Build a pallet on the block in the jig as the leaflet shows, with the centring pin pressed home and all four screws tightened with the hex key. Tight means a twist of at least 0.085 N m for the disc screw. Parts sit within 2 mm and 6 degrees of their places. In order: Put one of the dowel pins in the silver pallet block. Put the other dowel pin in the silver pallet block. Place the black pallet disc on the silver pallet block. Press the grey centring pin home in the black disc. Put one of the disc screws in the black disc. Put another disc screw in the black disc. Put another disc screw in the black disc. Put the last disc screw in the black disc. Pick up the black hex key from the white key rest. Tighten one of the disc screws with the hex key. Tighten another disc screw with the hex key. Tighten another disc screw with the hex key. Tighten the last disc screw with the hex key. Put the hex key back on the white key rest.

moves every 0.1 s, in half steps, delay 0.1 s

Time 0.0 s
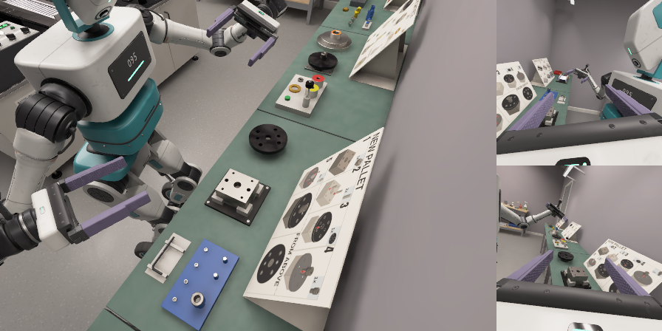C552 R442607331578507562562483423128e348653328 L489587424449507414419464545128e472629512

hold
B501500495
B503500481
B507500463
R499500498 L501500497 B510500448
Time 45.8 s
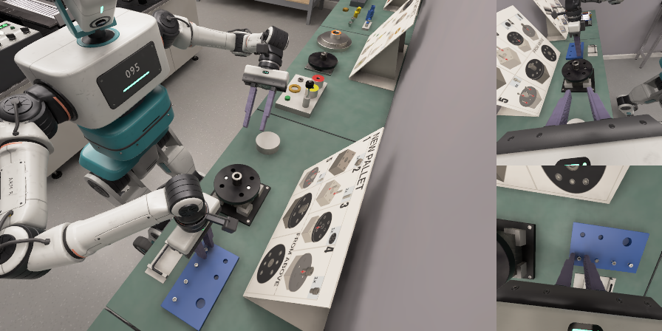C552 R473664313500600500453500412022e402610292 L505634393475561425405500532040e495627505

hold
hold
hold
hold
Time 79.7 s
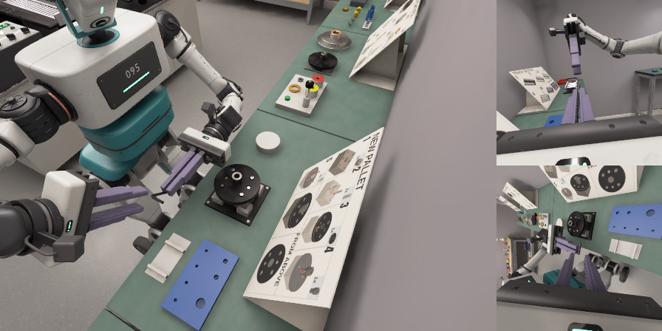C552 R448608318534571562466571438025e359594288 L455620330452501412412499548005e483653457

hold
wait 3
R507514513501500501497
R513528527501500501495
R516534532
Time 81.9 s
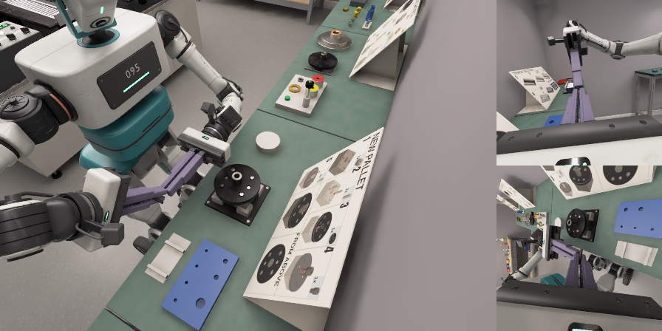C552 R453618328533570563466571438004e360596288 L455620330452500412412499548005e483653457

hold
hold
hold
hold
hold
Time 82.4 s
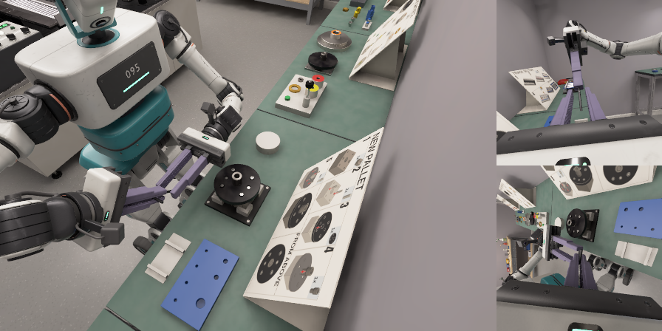C552 R453618328533570563466571438004e360596288 L455620330452501412412499548030e483653457

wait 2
L513500527
L530500553
L543502574
R501500501499500501500e503494500 L549504582504500498500
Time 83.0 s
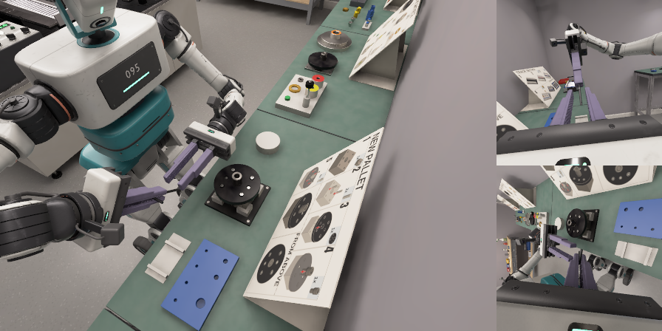C552 R453618328533570563466571438004e360596288 L458620336452501412412499548030e484653462

R514506511490500504500e521490498 L557512582514498494500
R530512526483500509500e549488495 L563518579524494490500
R543518539476500513500 L568522579528492488500
R551520545472500515500 L568522579529492487500
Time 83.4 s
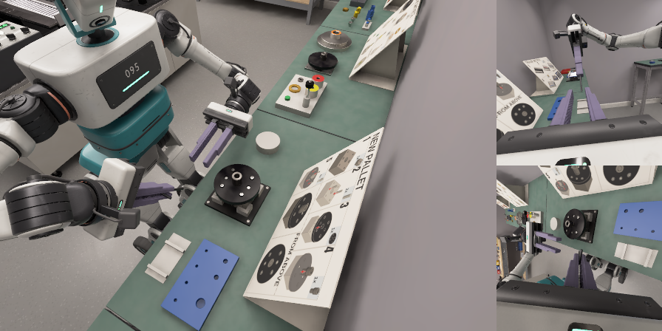C552 R458620332530577556463564433004e365594287 L472623355456514411410498544030e488648479

R552520547469500515500 L568522579529494487500
R553520545469500515500 L567524578529494487500
R553520545469500515500 L568522579529492487500
R553518545469500515500 L568522579528492488500
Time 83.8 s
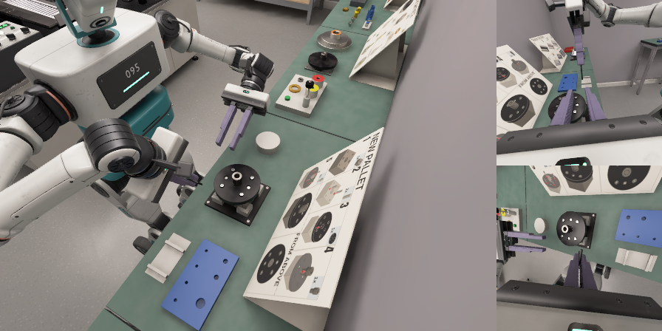C552 R468624341520589540457545421004e388590288 L485628370462534414408498540030e493637494

R553518545469502515500 L567520578528492488500
R549518544469502515500 L563520573528494488500
R538520533471500513500 L552516561522494491500
R525520521472500512500 L538512544517496494500
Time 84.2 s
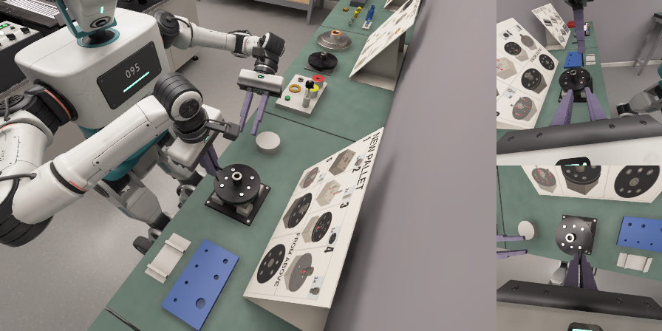C552 R480629351507599515453517414004e413582298 L501632389472557422406499533030e495627504

R512518508478500509500 L518506522510498496500
R503516500485492507500 L506502506
R500510497493454504500
R501504499497414500500
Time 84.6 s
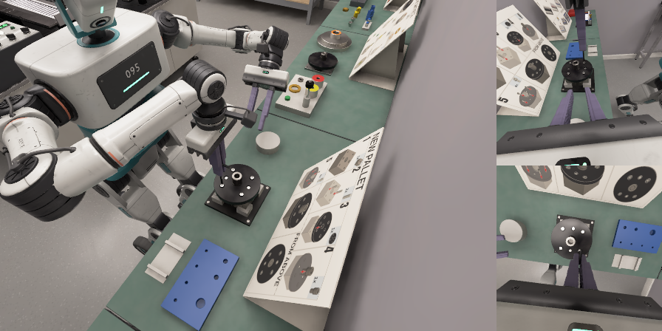C552 R483632353500600500458500409004e424579306 L505634393475562425405500532030e495624506

R500500500500396500500
R499500501500394500500e503508500
R500500500500394500500
R500500500500394500500
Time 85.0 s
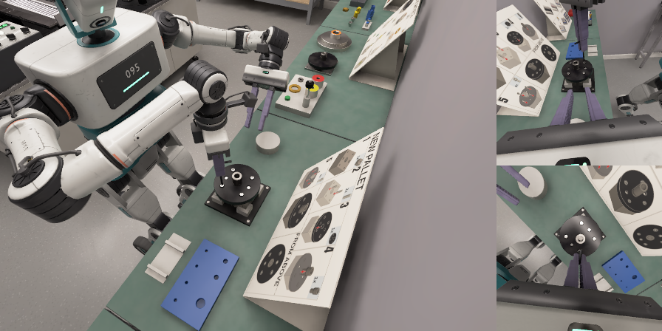C552 R483633353500600500523500403004e426581307 L505634393475562425405500532030e495624506

R499500501501392501500e497492500
R499500501501392501500
R500498500500394500500e496494499
R501500499500394500500
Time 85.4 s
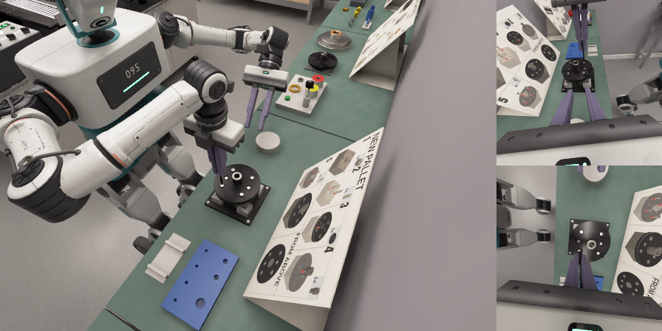C552 R482633353500600500591500459004e426581307 L505634393475562425405500532030e495624506

R500498500500392500500
R500500500500392500500e500498500
R500500500500392500500e497488500
R500500500500394500500
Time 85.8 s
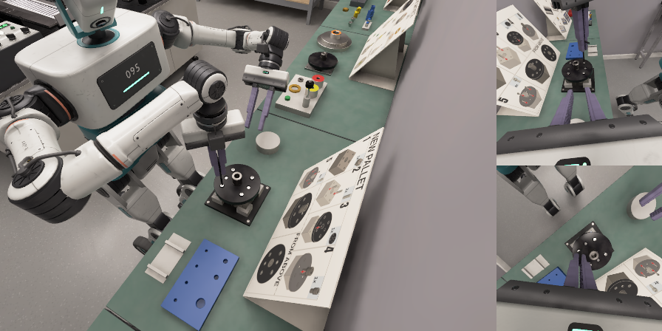C552 R483633353500600500593500537004e426581307 L505633393475562425405500532030e495624506

R499500499500394500500
R499500499500392500500
R500500500500392500500e501500501
R500500500499400501500e497482503
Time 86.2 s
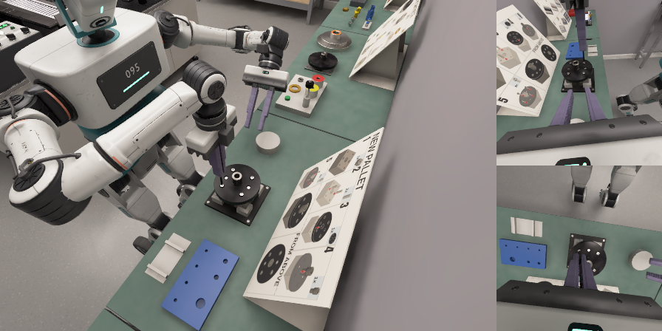C552 R482632353500600500537500593004e425582306 L505634393475562425405500532030e495624506

R500500500500438500500
R500500500500478500500
R500500500
hold
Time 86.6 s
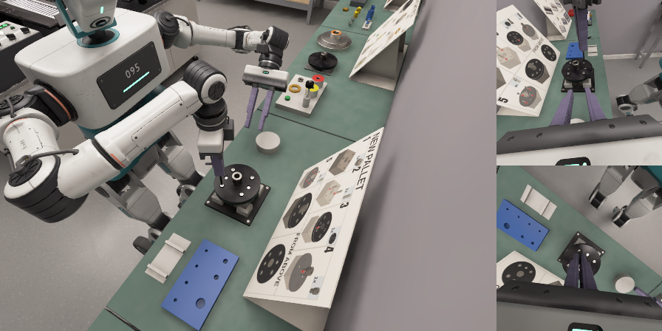C552 R482633353500600500500500600004e425580307 L505634393475562425405500532030e495624506

hold
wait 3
R500504500
R500506500
R500512500
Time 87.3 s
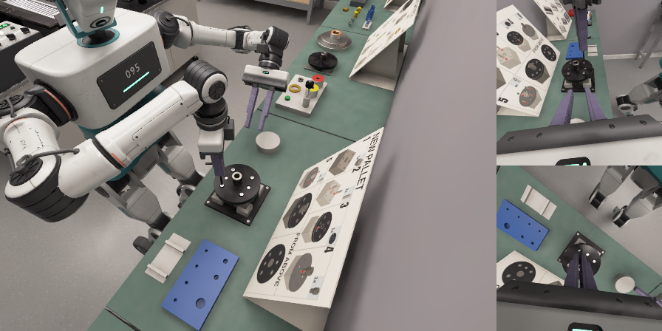C552 R483633353500600500500500600004e425580307 L505634393475562425405500532030e495624506

R500514500
R500510500
hold
hold
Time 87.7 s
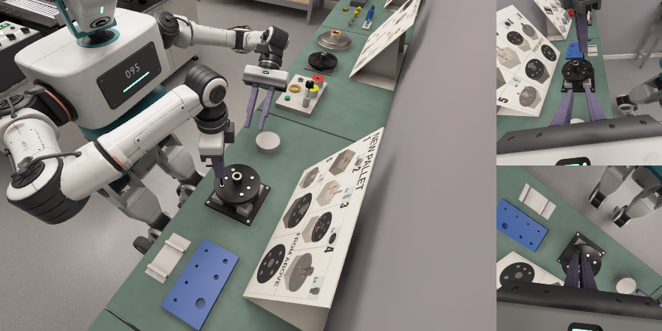C552 R483635353500600500500500600004e425581306 L505634393475562425405500532030e495624506

R500504500500546500500
R500504500500592500500
R500504500500610500500e493484499
R500504500500612500500
